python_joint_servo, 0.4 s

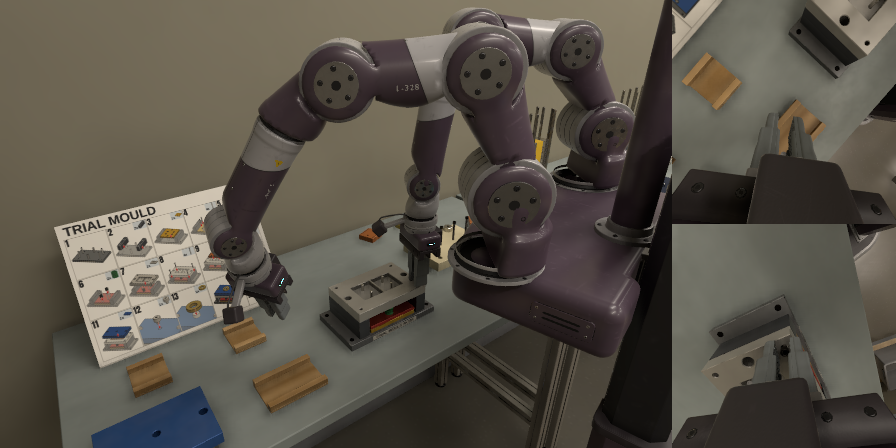R joints -42 29 39 103 0 9 160, 295 22 98, 0 0 -100, -88 48 0, 14. L joints 37 17 63 67 32 46 -136, 393 335 148, 12 -39 -91, -96 -30 0, 14. Torso joints 856. Base. Camera -158 729 644, 63 -64 -44, -73 -68 -5
right.servo_j([-0.730, 0.508, 0.684, 1.796, 0.008, 0.150, 2.790])
right.gripper.move(0.014)
left.servo_j([0.651, 0.298, 1.103, 1.176, 0.566, 0.802, -2.367])
left.gripper.move(0.014)
torso.move(0.856)
base.move(0.000, 0.000, 0.000)

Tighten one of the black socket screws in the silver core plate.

right.servo_j([-0.732, 0.506, 0.688, 1.791, 0.004, 0.157, 1.949])
base.move(0.000, 0.000, 0.001)
